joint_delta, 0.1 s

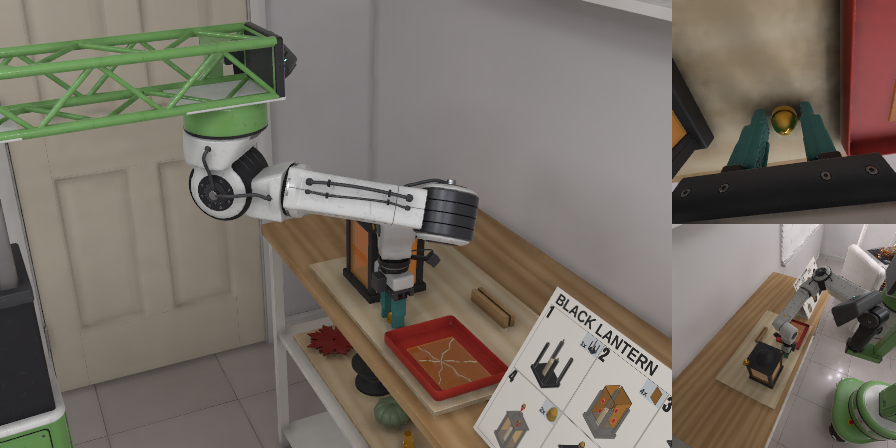R joints 44 88 -120 110 -103 63 73, 695 43 27, 0 0 -100, -6 -100 0, 36. Torso joints 440. Base. Camera -63 -1167 949, 41 80 -44, 89 -46 -1

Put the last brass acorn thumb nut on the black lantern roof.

R500500500500500500500464
